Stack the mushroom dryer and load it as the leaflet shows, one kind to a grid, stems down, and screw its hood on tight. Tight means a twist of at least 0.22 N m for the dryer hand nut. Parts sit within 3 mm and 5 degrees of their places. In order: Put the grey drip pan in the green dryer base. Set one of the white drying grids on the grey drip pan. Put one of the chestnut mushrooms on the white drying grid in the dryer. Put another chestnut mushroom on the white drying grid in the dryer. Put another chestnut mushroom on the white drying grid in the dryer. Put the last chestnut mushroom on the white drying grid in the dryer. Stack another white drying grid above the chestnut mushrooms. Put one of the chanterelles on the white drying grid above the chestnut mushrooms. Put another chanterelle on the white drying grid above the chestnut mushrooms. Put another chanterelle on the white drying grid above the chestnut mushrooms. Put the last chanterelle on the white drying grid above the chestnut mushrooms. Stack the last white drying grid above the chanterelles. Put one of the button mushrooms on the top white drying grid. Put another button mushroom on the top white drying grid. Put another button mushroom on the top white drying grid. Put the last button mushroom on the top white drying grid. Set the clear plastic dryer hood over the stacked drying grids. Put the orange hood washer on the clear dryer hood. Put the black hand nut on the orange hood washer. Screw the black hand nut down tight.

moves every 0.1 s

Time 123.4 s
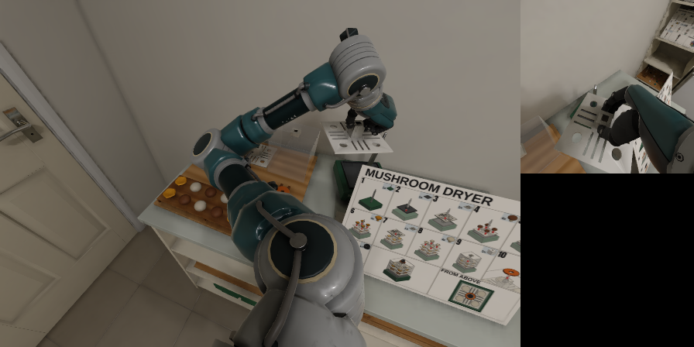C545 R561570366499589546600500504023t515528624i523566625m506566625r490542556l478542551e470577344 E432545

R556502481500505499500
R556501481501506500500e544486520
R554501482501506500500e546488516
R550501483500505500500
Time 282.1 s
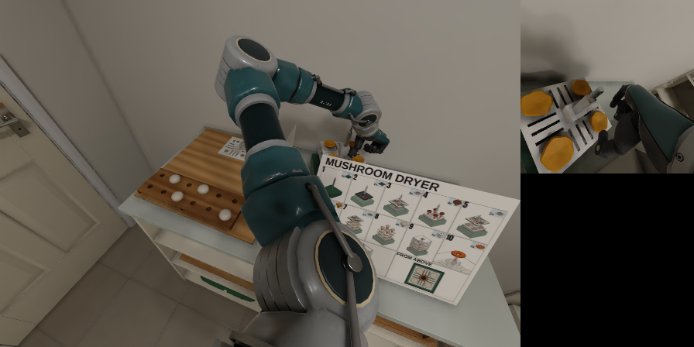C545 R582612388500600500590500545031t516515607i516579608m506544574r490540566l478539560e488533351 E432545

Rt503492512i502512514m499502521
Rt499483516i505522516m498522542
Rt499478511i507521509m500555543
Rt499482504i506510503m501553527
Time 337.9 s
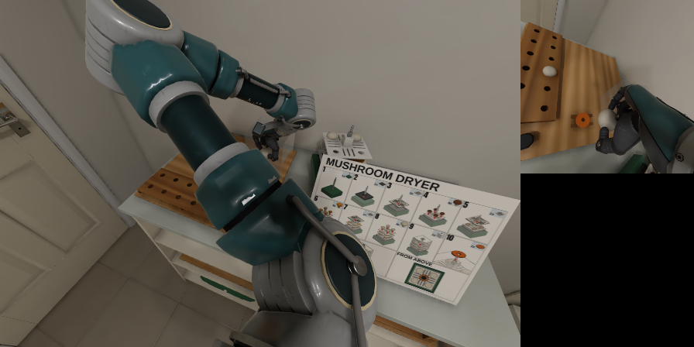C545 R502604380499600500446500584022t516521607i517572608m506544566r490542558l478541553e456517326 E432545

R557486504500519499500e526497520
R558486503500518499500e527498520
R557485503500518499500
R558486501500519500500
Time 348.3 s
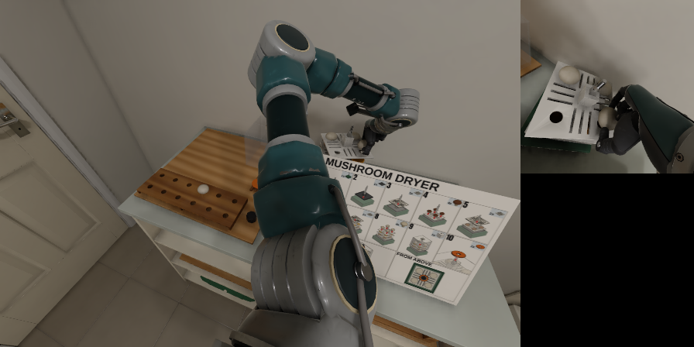C545 R583607391500600500533500594022t516521607i517571607m506544566r490542558l478541553e504529352 E432545

R500506499
R499507499
hold
R499506500
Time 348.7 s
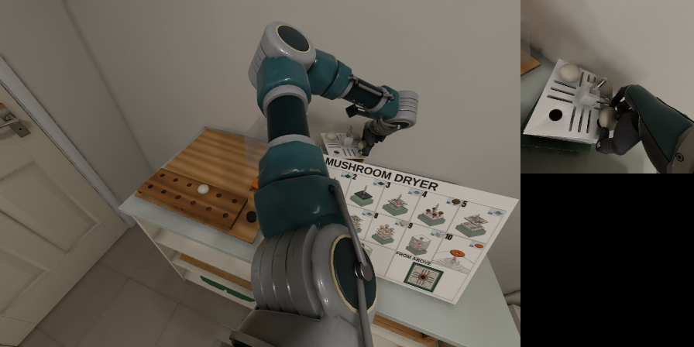C545 R583608391500600501533499594022t516521606i517571607m506545565r490542558l478541553e504529353 E432545

hold
hold
R499504500
R499501500
R499499500
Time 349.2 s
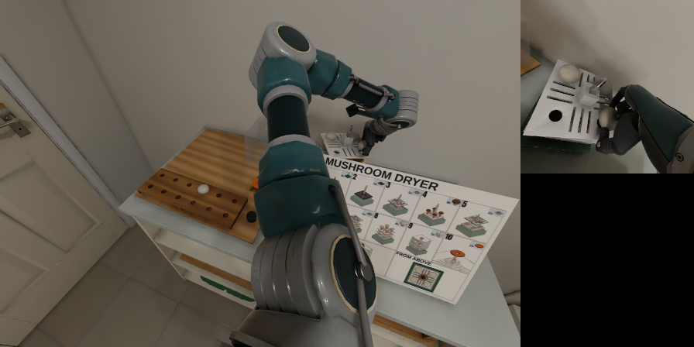C545 R583607391500600500533500595022t516521606i517571607m506545565r490542558l478541553e504529352 E432545

R498497500
hold
R497499499
R498501499t501503499i501497500
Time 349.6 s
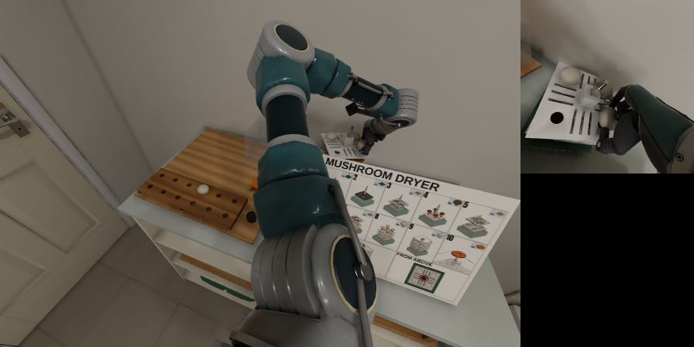C545 R583607391500600500533500594022t516521607i517571607m506544566r490542558l478541553e503529351 E432545

R498503499
R499505499
R499507499
hold
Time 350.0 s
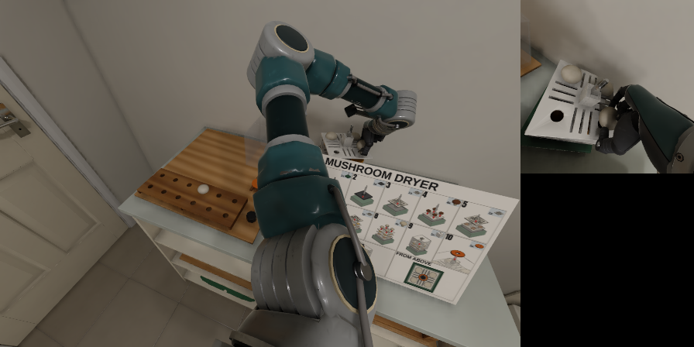C545 R583608391501600500533499594022t517521606i517571608m506545565r490542558l478541553e503529352 E432545

hold
hold
R498503500
R498501500
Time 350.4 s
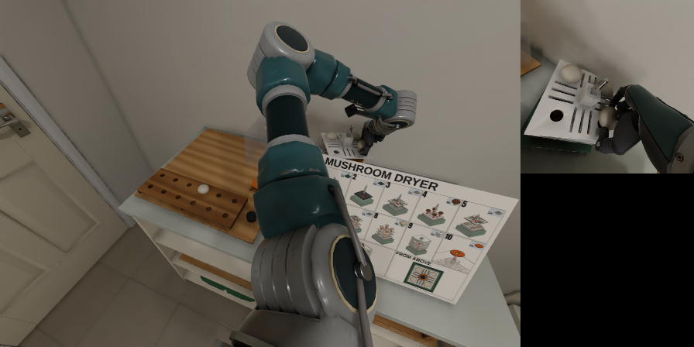C545 R583608391500600500533500594022t517521606i517571608m506545565r490542558l478541553e503529352 E432545

R498499500
R498497500
hold
R498498499
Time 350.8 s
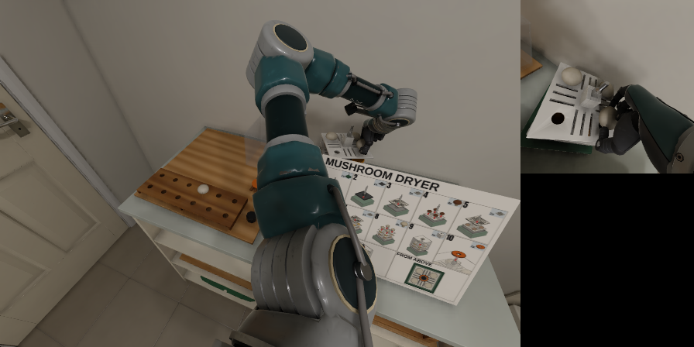C545 R582607391500600500533500595022t517521606i517571608m506545566r490542558l478541553e503529351 E432545

R498501498
R498503498
R499505499t500503500i500496499
R500506499t500502500i500497499r500500501
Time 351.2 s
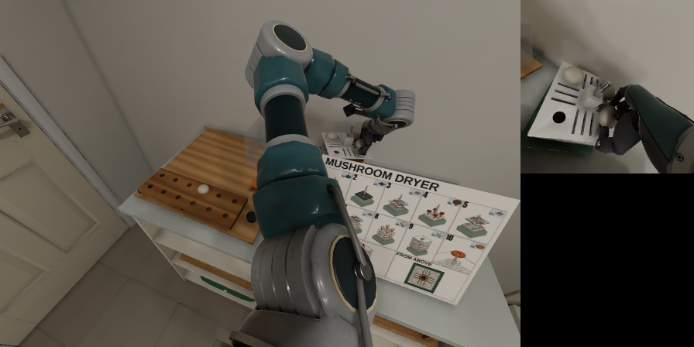C545 R582608391500600500533500594020t517522606i517569607m506545565r490542558l478541553e502529352 E432545

Rt500503500
hold
hold
hold
R499503500
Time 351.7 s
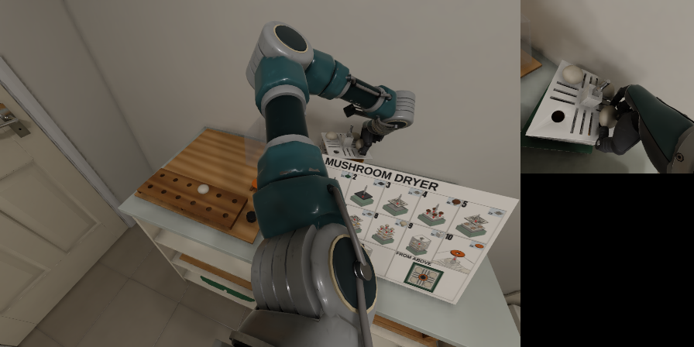C545 R582608392500600500533499594019t517522606i517569607m506545565r490542559l478541553e503529352 E432545

R499501499
R499499499
R499497499
R500495498
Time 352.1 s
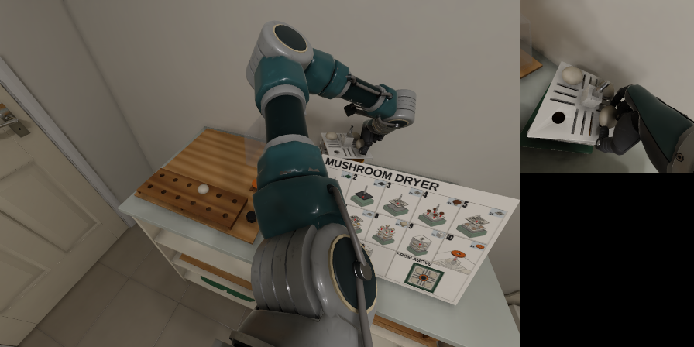C545 R582607391500600500533500594020t517522607i517569607m506545566r490542559l478541553e503529352 E432545

R501494495t500502499
R502496491m500499501l501500501
R502498489m500499502r500499501
R502500488
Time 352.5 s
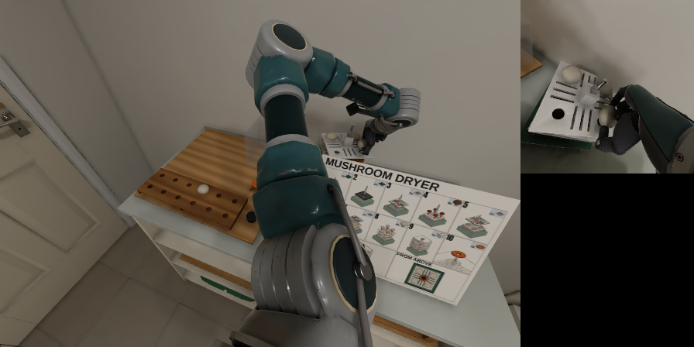C545 R582606389500600500533500595019t517523607i517569607m506544566r490542559l479541554e502529351 E432545

R502500489
R502500490
R502499492
hold
